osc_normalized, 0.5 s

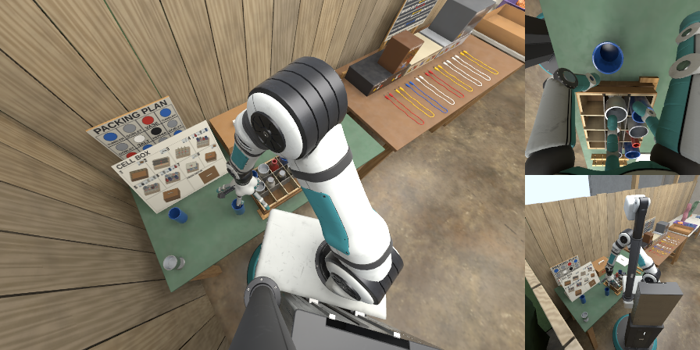R 277 345 146, 0 0 -100, 99 -10 0, 70, tips 0 -43 147, 112 -36 129, 26 35 147, -25 35 146, -113 -37 129. Base. Camera 1 204 965, 42 10 -90, 24 -97 0

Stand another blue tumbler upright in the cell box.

[-0.223, 0.145, -0.067, -0.013, 0.003, 0.433, 0.11, 0.000, 0.000, 0.000, 0.000, 0.000, 0.000, 0.000, 0.000, 0.000, 0.000, 0.000, 0.000, 0.000, 0.000, 0.000, 0.000, 0.000, 0.000]
